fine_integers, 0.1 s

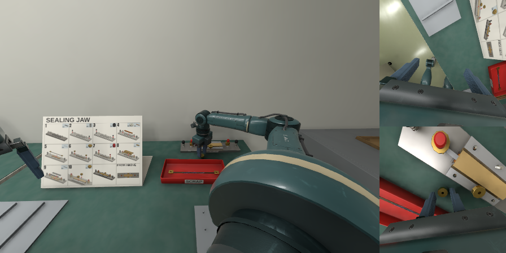R 374 -537 862, -1 0 -100, -9 -100 0, 34. L 479 43 1088, 0 0 -100, 0 -100 0, 110. Base. Head -51 28. Camera 86 -71 1310, 55 -69 -47, -78 -63 0
37443,-53696,86178,31344,-1376,-160,3433,47867,4335,108756,31414,3,-3,11000,0,0,0,-8952,4844

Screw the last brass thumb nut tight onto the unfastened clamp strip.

37444,-53698,85091,31338,-1376,-148,3433,47866,4342,108760,31414,4,-1,11000,15,22,2,-8944,4841
